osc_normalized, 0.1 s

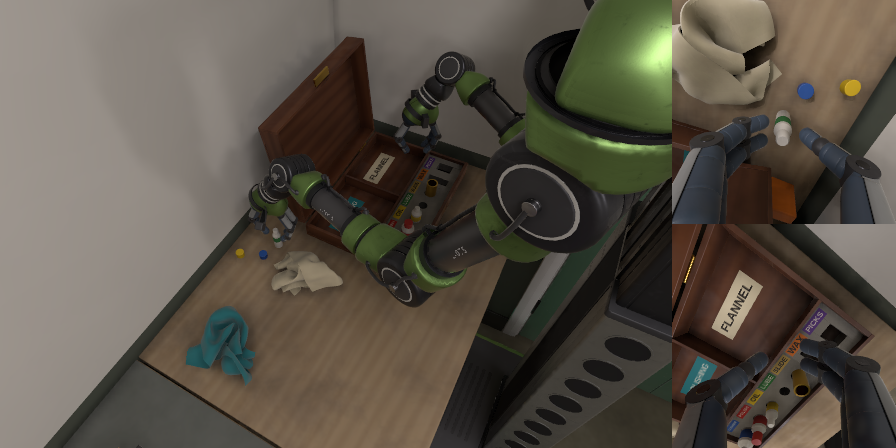R 411 -300 120, -1 0 -100, -77 -64 0, 34, tips 0 -26 145, 12 25 146, -12 25 147. L 617 78 60, 0 0 -100, 97 26 0, 33, tips 0 26 145, 12 -24 147, -12 -25 147. Base. Camera 114 593 983, 33 -52 -79, -87 -49 -3

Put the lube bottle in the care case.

[0.000, 0.000, 0.000, 0.000, 0.000, 0.000, 0.45, 0.000, 0.000, 0.000, 0.000, 0.000, 0.000, 0.000, 0.000, 0.000, 0.001, 0.000, -0.021, 0.000, 0.000, 0.000, 0.47, 0.000, 0.000, 0.000, 0.000, 0.000, 0.000, 0.000, 0.000, 0.000, 0.000, 0.000, 0.000]
